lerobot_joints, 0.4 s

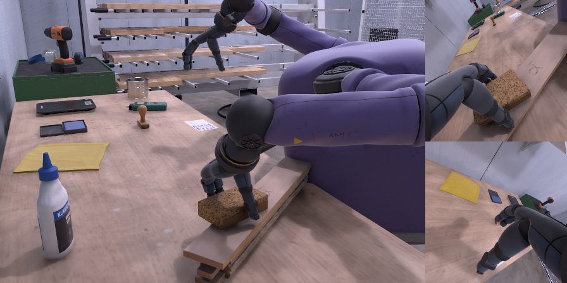R joints 123 4 -79 95 -103 101 -92, 478 52 234, 0 0 -100, 100 0 0, 83, tips 17 -11 104, 26 92 107, 7 92 107. L joints 87 133 -81 121 130 -67 -44, 235 502 73, -14 -16 -98, -88 48 5, 79, tips 17 7 106, 26 -88 107, 7 -88 107. Torso joints 251. Camera 45 1075 389, 35 -88 -32, -93 -37 0
{"right_j1.pos": 123.1, "right_j2.pos": 4.2, "right_j3.pos": -78.7, "right_j4.pos": 94.6, "right_j5.pos": -103.5, "right_j6.pos": 101.0, "right_j7.pos": -92.4, "right_grip.pos": 100, "right_thumb_x.pos": 16.7, "right_thumb_y.pos": -10.7, "right_thumb_z.pos": 104.2, "right_index_x.pos": 26.3, "right_index_y.pos": 91.8, "right_index_z.pos": 106.6, "right_middle_x.pos": 7.2, "right_middle_y.pos": 91.8, "right_middle_z.pos": 106.6, "left_j1.pos": 87.0, "left_j2.pos": 132.8, "left_j3.pos": -80.9, "left_j4.pos": 120.8, "left_j5.pos": 129.6, "left_j6.pos": -66.6, "left_j7.pos": -44.3, "left_grip.pos": 95, "left_thumb_x.pos": 16.7, "left_thumb_y.pos": 6.6, "left_thumb_z.pos": 105.5, "left_index_x.pos": 26.3, "left_index_y.pos": -87.5, "left_index_z.pos": 106.7, "left_middle_x.pos": 7.2, "left_middle_y.pos": -87.5, "left_middle_z.pos": 106.7, "t1.pos": 251.5}

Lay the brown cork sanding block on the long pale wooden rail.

{"right_j1.pos": 123.1, "right_j2.pos": 4.2, "right_j3.pos": -78.7, "right_j4.pos": 94.6, "right_j5.pos": -103.5, "right_j6.pos": 101.0, "right_j7.pos": -92.4, "right_grip.pos": 100, "right_thumb_x.pos": 16.7, "right_thumb_y.pos": -10.7, "right_thumb_z.pos": 104.3, "right_index_x.pos": 26.3, "right_index_y.pos": 91.7, "right_index_z.pos": 106.6, "right_middle_x.pos": 7.2, "right_middle_y.pos": 91.7, "right_middle_z.pos": 106.6, "left_j1.pos": 87.0, "left_j2.pos": 132.8, "left_j3.pos": -80.9, "left_j4.pos": 120.8, "left_j5.pos": 129.6, "left_j6.pos": -66.7, "left_j7.pos": -44.3, "left_grip.pos": 87, "left_thumb_x.pos": 16.7, "left_thumb_y.pos": 1.4, "left_thumb_z.pos": 106.3, "left_index_x.pos": 26.3, "left_index_y.pos": -82.3, "left_index_z.pos": 106.9, "left_middle_x.pos": 7.2, "left_middle_y.pos": -82.3, "left_middle_z.pos": 106.9, "t1.pos": 251.5}
